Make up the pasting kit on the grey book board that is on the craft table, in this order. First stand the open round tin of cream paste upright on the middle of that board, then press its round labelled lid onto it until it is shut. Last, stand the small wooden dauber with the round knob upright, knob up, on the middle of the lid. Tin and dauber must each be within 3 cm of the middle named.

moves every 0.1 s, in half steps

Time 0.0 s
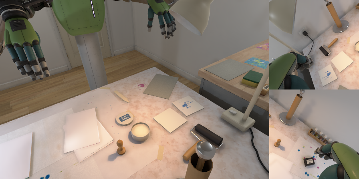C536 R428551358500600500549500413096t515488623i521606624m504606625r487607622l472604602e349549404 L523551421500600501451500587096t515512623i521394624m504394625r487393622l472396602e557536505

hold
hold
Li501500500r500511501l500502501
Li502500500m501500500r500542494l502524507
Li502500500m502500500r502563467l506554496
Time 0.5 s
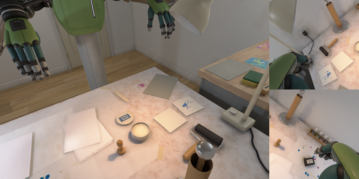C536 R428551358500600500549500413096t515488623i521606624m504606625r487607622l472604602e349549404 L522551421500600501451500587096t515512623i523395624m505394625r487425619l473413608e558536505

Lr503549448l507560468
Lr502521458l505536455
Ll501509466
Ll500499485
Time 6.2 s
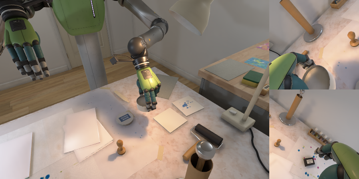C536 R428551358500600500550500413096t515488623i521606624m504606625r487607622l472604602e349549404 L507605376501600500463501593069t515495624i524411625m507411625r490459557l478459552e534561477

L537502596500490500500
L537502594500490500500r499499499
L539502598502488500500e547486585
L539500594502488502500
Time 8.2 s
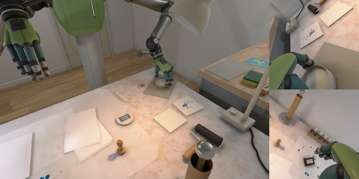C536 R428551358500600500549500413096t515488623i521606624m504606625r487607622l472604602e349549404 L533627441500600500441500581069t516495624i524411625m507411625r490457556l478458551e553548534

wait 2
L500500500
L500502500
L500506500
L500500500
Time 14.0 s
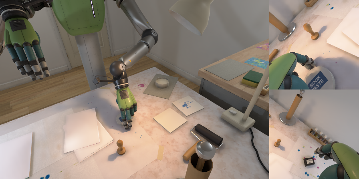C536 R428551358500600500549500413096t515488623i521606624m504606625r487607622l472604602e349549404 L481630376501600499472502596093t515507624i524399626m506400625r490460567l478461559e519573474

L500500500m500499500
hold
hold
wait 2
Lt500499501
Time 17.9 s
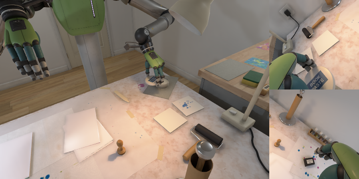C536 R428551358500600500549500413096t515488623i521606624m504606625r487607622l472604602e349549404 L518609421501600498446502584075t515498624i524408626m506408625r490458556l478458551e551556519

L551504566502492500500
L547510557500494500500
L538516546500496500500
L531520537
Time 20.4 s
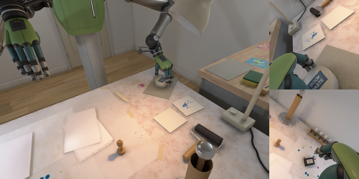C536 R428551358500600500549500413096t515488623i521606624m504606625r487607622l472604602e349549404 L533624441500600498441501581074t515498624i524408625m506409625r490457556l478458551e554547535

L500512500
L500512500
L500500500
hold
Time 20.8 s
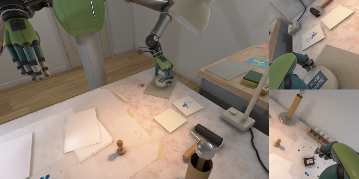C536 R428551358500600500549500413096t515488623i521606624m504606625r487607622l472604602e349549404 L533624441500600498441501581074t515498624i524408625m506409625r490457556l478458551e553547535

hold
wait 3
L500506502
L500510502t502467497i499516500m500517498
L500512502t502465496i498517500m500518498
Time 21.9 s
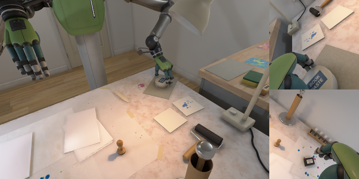C536 R427551358500600500549500413096t515488623i521606624m504606625r487607622l472604602e349549404 L533625441500600498441502581074t515498624i523409625m506409625r490457556l478458551e553548535

hold
L500518502
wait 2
L500512502t502473499i500512501m500513499
L500506502t501491500i500504500m500505500
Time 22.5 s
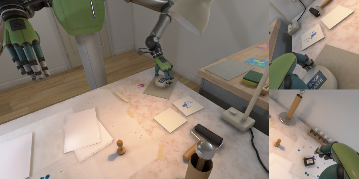C536 R427551358500600500549500413096t515488623i521606624m504606625r487607622l472604602e349549404 L533625440500600497441502581074t514498624i523409625m506410625r490457556l478458551e553548535

L500502502t500501500i500499500m500499500
L500498502t500501500m500499500
L500496502t500502500i499499500m500499500
Lt500502500i499498500m500498500
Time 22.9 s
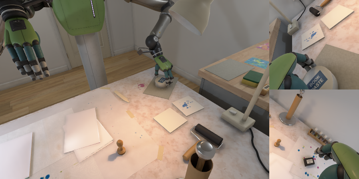C536 R428551358500600500549500413096t515488623i521606624m504606625r487607622l472604602e349549404 L533625441500600498441501581078t514501624i523407625m506408625r490457556l478458551e553548535

Lt500505500i500494500m500494500r500501501l500501501
L500496500t501508500i500490500m500490500r500500503
L500480498t501510499m501488501r500501504l501502505
L499460496i500495499m501492500r500502507l501501504
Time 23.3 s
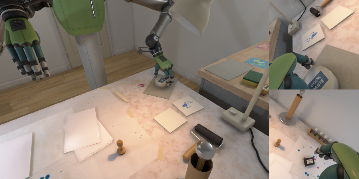C536 R428551358500600500549500413096t515488623i521606624m504606625r487607622l472604602e349549404 L533624441500600498441501581095t514508624i523397625m506399625r490458558l478460552e554547535

L494438487500502500500
L487426476t500493502i501503501m500503500r500501505l501500505
L476432452502506500500t500487501i501509501m500509500
L464442426502508500500t500485501i500512501m500512500
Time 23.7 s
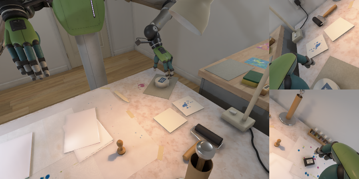C536 R428551358500600500549500413096t515488623i521606624m504606625r487607622l472604602e349549404 L531610437500600498442502582096t515508624i524397625m506396625r490460565l479461558e555545532

L454466411500508500500t500490500i500510500m500512500
L452488409500510500500t500490500i500509499m500512500e475556408
L453498405500510500500t500488500i500509499m500512500e469548403
L451498400500510500500i500510500m500512500
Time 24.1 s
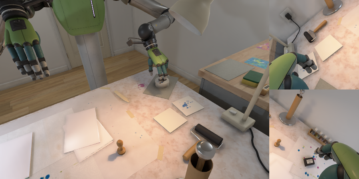C536 R428551358500600500549500413096t515488623i521606624m504606625r487607622l472604602e349549404 L521604417500600499448501585065t515492625i524413626m506412625r490460566l479461560e549557512

L451500402500510500500t500497500i500505500m500505500
L451500402500510500500t500498500i500505500m500504500
L451500402500510500500t500494499m500503499r500500499l500500499
L451500404498510500500t500500499m500501500r501500500l500501500
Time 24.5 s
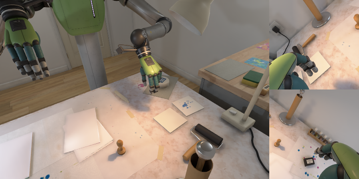C536 R428551358500600500549500413096t515488623i521606624m504606625r487607622l472604602e349549404 L509604393499600500456500590048t515484624i524421625m506422625r490460566l479461559e540564491

L451500404498510500500t500496500i500503500m500503500r500500499
L451498402498510500500t500502500i500501500m500500501r500500501e450494412
L453498405500510500500i500499500m500499500
L453500403500510500500t500502500l500499500
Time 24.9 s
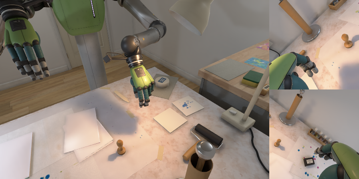C536 R428551358500600500549500413096t515488623i521606624m504606625r487607622l472604602e349549404 L499604372500600500463500593046t515484624i524423625m506422625r490460566l479462560e528563472

L451502402498510500500i500499500
L451500404498508500500
L452502407498508500500
L456506411498508500500
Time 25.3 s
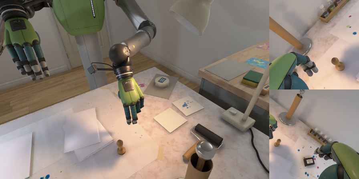C536 R428551358500600500549500413096t515488623i521606624m504606625r487607622l472604602e349549404 L488604351500600500470499595048t515484624i524422625m506421625r490460567l478461560e512558454

L464510424r500500499
L470514437498502500500
L478522455
L486524470e455474474
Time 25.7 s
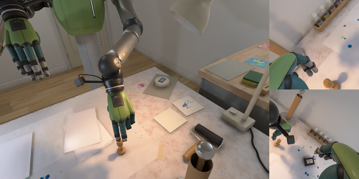C536 R428551358500600500549500413096t515488623i521606624m504606625r487607622l472604602e349549404 L481606338500600500472500596048t515485624i524422625m506421625r490460566l478461560e495551443

L494516485
hold
L500502500500500500500
hold
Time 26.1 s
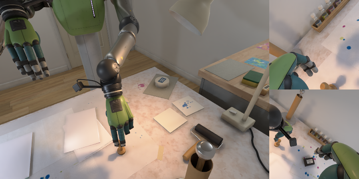C536 R428551358500600500550500413096t515488623i521606624m504606625r487607622l472604602e349549404 L480609335500600500472500596048t515485624i524422625m506421625r490460566l478461560e492549442

hold
L502512500t500497500i500503500m500503500
L504526503t500495500i500505500m500505500e498498498
L502536502i500505500e496494497
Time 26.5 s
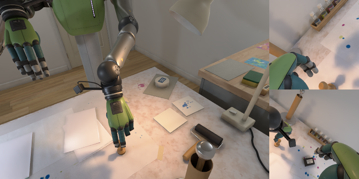C536 R428551358500600500549500413096t515488623i521606624m504606625r487607622l472604602e349549404 L480612336500600500472500596043t515482624i524424625m506424625r490460566l478461560e491548441

L502536500t500496500i500505500m500505500e488496496
L500530500t500496500i500505500m500505500e484498496
L500522500i500505500m500505500e488498496
L500512500t500496500i500505500m500505500
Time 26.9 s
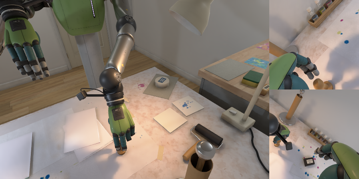C536 R428551358500600500549500413096t515488623i521606624m504606625r487607622l472604602e349549404 L480618336500600500472500596032t515477624i524431625m506430625r490460566l478461560e489548440

Lt500496500i500505500m500505500
Lt500496500i500505500m500505500
Lt500496500i500505500m500505500
Lt500496500i500505500m500505500
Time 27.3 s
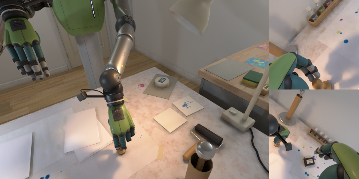C536 R428551358500600500549500413096t515488623i521606624m504606625r487607622l472604602e349549404 L480619336500600500472500596021t515473624i524437625m506437625r490460566l478461560e488548440

Lt500496500i500505500m500505500
Lt500499500i500501500m500501500
Lt500495499i499502499m500501499
Lt501490497i499503498m500503498r500500497l501500498
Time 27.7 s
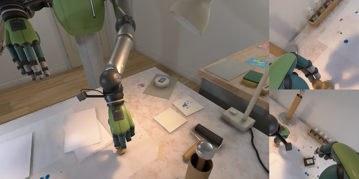C536 R428551358500600500549500413096t515488623i521606624m504606625r487607622l472604602e349549404 L480619336500600500472500596018t515472625i524439626m506438626r490460566l478461560e488548440

Lt501487496i499505498m500505497
Lt501489497r500500497l501500497
Li499507499m499506498r500500497
L500496500r500500497l500500498
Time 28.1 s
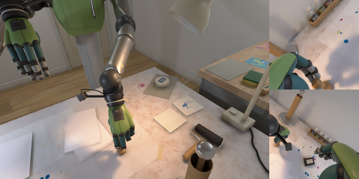C536 R428551358500600500549500413096t515488623i521606624m504606625r487607622l472604602e349549404 L480619336500600500472500596016t516470624i524439625m506439625r490460562l479461556e488548440

L500484500r500500497l500500498
L502466502
L505446509r500499497l500499498e557488508
L511432520e577484515
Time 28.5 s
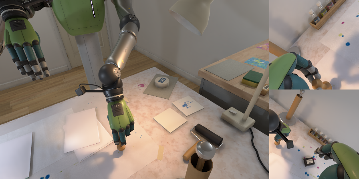C536 R428551358500600500549500413096t515488623i521606624m504606625r487607622l472604602e349549404 L481612336500600500472500596016t515470624i524440626m506439625r490460559l479460554e495546441

L524434546500496500500t500489497l500499498
L535448569500492500500
L543472583502492502500r499499499l500499498
L546490589502492502500
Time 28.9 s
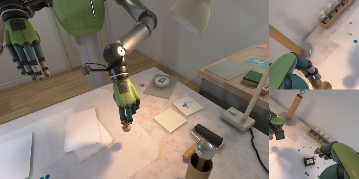C536 R428551358500600500550500413096t515488623i521606624m504606625r487607622l472604602e349549404 L487601349500600499468501595016t515470624i524440626m506439625r490459557l478459552e517546451

L547500595502490500500
L547502595502490500500r500499499e575506569
L547502595502490500500
L548502593502488500500
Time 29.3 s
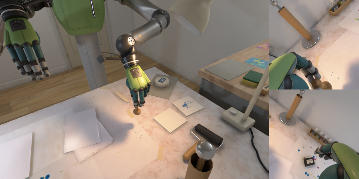C536 R428551358500600500549500413096t515488623i521606624m504606625r487607622l472604602e349549404 L497600370500600499461501592016t515470624i524440626m506439625r490458556l478458551e534549466

L548502593502488500500
L548502593502490500500
L550502594502490500500e551490580
L548502593502490500500e547484581
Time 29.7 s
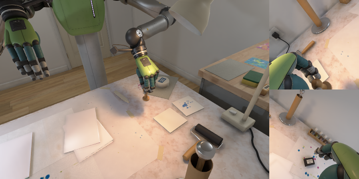C536 R428551358500600500550500413096t515488623i521606624m504606625r487607622l472604602e349549404 L508600390500600499453501588016t515470624i524440626m506439625r490458556l478458551e546548483

L548504593502488500500e543484583
L548502593502488500500e538480586
L546500591502490500500
L548500593502492500500
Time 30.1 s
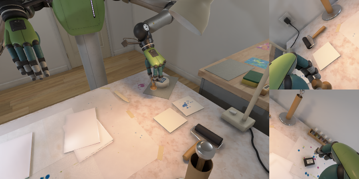C536 R428551358500600500549500413096t515488623i521606624m504606625r487607622l472604602e349549404 L518600411500600500446500584016t515470624i524440626m506439625r490458556l478458551e554544502

L544502587500492500500
L543502583500492500500
L538504576
L533508567502496500500
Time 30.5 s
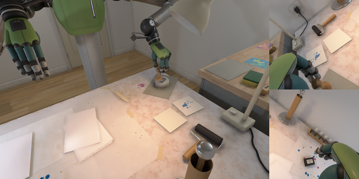C536 R428551358500600500549500413096t515488623i521606624m504606625r487607622l472604602e349549404 L527601429500600499442501581016t515470624i524440626m506439625r490458556l478458551e559536521

L528516556
L522522543
L514524530
L509522519
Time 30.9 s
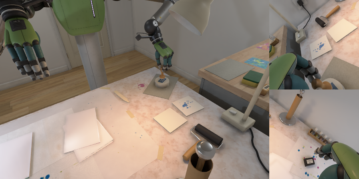C536 R428551358500600500549500413096t515488623i521606624m504606625r487607622l472604602e349549404 L532604438500600500441500581016t515470624i524440626m506439625r490458556l478458551e559531530

L507514511
Lt501490498i499507497r500499500
hold
hold
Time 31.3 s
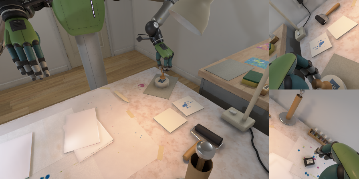C536 R428551358500600500549500413096t515488623i521606624m504606625r487607622l472604602e349549404 L533607440500600500441500581016t515471624i524441625m506440625r490457556l478458551e559531532

L496506499
L494512501
L496514501
L498510500
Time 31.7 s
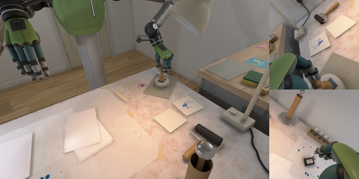C536 R428551358500600500549500413096t515488623i521606624m504606625r487607622l472604602e349549404 L532609441500600500441500581016t515471624i524441625m506440625r490457556l478458551e559532531

L500508500
L500508500
hold
hold
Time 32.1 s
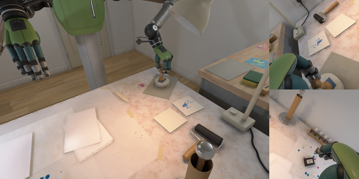C536 R428551358500600500549500413096t515488623i521606624m504606625r487607622l472604602e349549404 L532610440500600500441500581014t515470624i524442625m506440625r490457556l478458551e559533531

hold
L500498500t500495498i499502499m500502499
L500496500t500501500i500499500m500500501
Lm500499500
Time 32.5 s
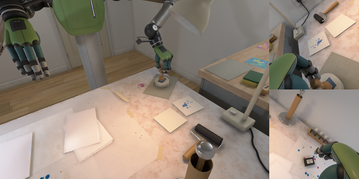C536 R428551358500600500549500413096t515488623i521606624m504606625r487607622l472604602e349549404 L532610440500600500441500581015t515471624i524441625m505440625r490457556l478458551e559533531

Lt500502500i500498500m500498500
Lt500502500i500498500m500498499
L500496500t500503500i500497500m500497500
L500484500t500507500i500490500m500491500r500502503l500501503
